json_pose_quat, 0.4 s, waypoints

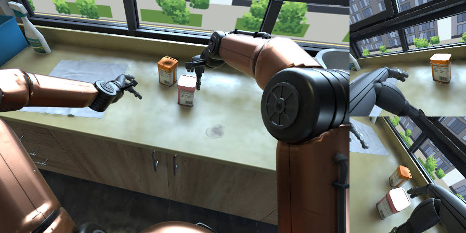R 618 74 1042, -2 12 -99, 91 42 3, 81, tips 12 -10 103, 20 90 104, 5 89 105, -8 34 55. L 587 297 981, 50 -40 -76, -77 -61 -18, 81, tips 13 11 103, 20 -89 104, 5 -89 105, -8 -34 55. Camera 56 17 1482, 63 15 -76, 22 -97 0
{"right": {"position": [0.618, 0.074, 1.042], "rotation": [0.043, -0.535, -0.843, -0.046], "gripper": 0.081, "thumb": [0.012, -0.010, 0.103], "index": [0.020, 0.090, 0.104], "middle": [0.005, 0.089, 0.105], "ring": [-0.008, 0.034, 0.055]}, "left": {"position": [0.587, 0.297, 0.981], "rotation": [0.066, 0.832, -0.435, 0.337], "gripper": 0.081, "thumb": [0.013, 0.011, 0.103], "index": [0.020, -0.089, 0.104], "middle": [0.005, -0.089, 0.105], "ring": [-0.008, -0.034, 0.055]}}

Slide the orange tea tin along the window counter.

{"right": {"position": [0.570, 0.049, 1.044], "rotation": [0.028, -0.426, -0.904, -0.024], "index": [0.020, 0.089, 0.104], "middle": [0.005, 0.090, 0.105]}, "left": {"position": [0.682, 0.273, 0.941], "rotation": [0.093, 0.826, -0.253, 0.495], "thumb": [0.013, 0.010, 0.103]}}
